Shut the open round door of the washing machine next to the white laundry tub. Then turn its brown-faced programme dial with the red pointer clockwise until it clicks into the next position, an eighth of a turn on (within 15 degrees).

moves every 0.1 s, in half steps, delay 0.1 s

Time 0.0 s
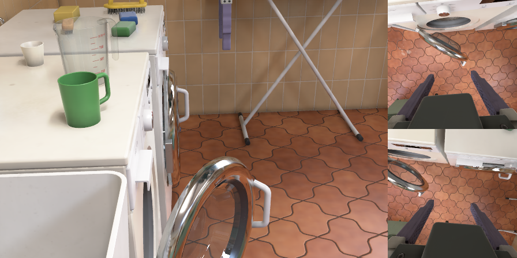C527 R499567597500600500499500600080e521519647 L511575507500600500499500600080e561538496

hold
R500506500 L500506500
R500520500e500520500 L500520500e500518500
R500538500e500538500 L500538500e500536500
R500552500e500550500 L500550500e500550500
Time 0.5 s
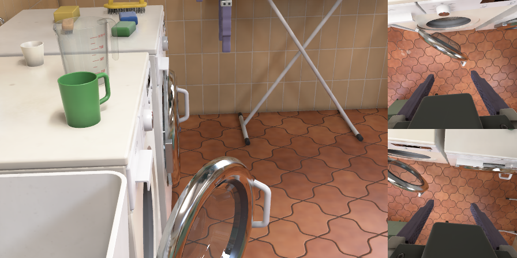C527 R499572597500600500499500600080e521522647 L511580507500600500499500600080e561540496

R500552500e500550500 L500552500e500550500
R500542500e500544500 L500544500e498548500
R500526500e500532500 L500528500e498534500
R500510500
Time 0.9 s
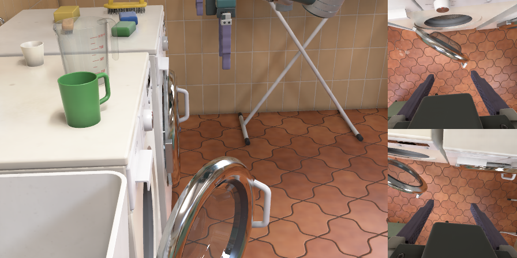C527 R499579597500600500499500600080e521531647 L511587507500600500499500600080e561549496

hold
hold
hold
hold
L503520494498502504460e521492490
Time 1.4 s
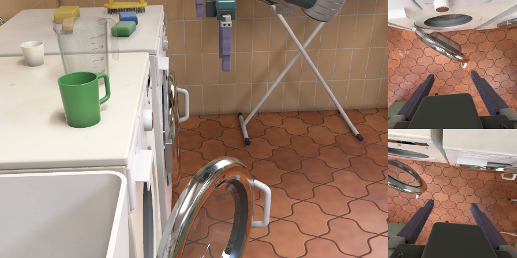C527 R499579597500600500499500600080e521531647 L511587507500600500499500600080e561549496

L507542487499506510460e550474478
L514576477498510518460e580448469
L518598470496514524500
L519612468494516529460
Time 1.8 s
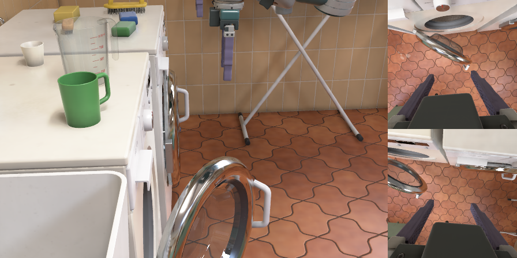C527 R499579597500600500499500600080e521531647 L513597504493600499503501600074e573541492

L517614468495516531460e540420493
L517616468497516530460e520458498
L517616466497516530460e510500499
L517616468495516531460
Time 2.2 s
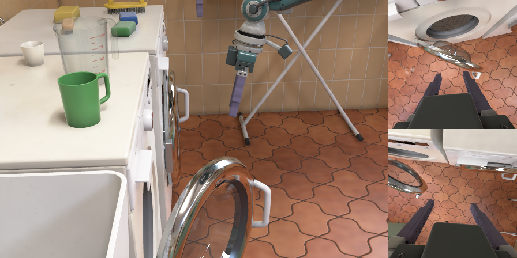C527 R499579597500600500499500600080e521531647 L517622497472596497514507599034e578532491

L516618471495516531466
L510618475495516531500
L504618482495516531500
L488612495494516529500
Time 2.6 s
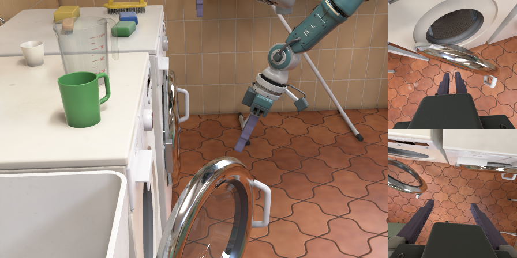C527 R499579597500600500499500600080e521531647 L519644492453588498522514597000e579545492

L473594510496514524500
L450560528496506520500
L437526543496500518500
L420504553496496520500
